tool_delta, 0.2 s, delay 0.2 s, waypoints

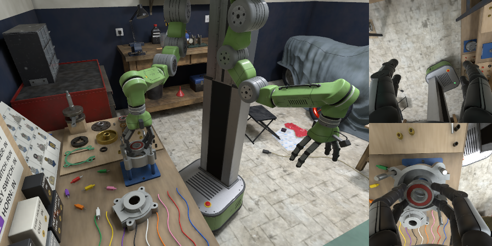R -173 514 680, 1 100 1, 92 -1 39, 49, tips 18 -56 148, 18 9 147, -18 9 147, -18 -55 146. L 470 519 594, 0 100 0, -98 0 -20, 126, tips 18 74 147, 18 -74 147, -18 -74 147, -18 74 147. Base. Camera 645, 0 52 85, 100 1 0

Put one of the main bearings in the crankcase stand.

R500499526500500500486t501502500i500494498m500496497r500508501 L499500500500499500500 B501500500
